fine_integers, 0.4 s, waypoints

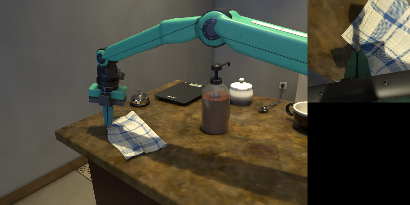R 682 120 1027, 16 3 -99, -79 -59 -15, 2. Camera 38 559 1386, 65 -66 -37, -73 -68 -7
68156,12039,102667,-27123,13653,-2007,194

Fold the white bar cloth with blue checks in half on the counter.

68367,10587,105072,-28585,10193,-2636,403
